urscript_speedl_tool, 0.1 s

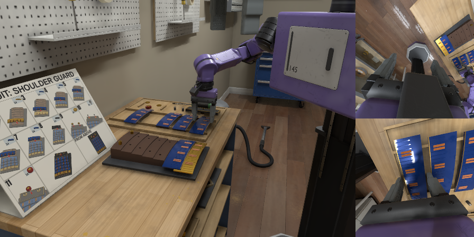R 105 415 1077, 0 100 1, -94 0 35, 62. L 95 28 522, 0 100 0, -36 0 93, 94. Base. Camera 462, 0 36 93, 100 -1 0

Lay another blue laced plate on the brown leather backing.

speedl(in_tool([-0.001, 0.000, 0.027, 0.00, 0.00, 0.00]), a=5) # right
rq_move(87) # right
speedl(in_tool([0.000, 0.000, 0.000, 0.00, 0.00, 0.00]), a=5) # left
rq_move(0) # left
set_base([0.000, 0.000, 0.00])
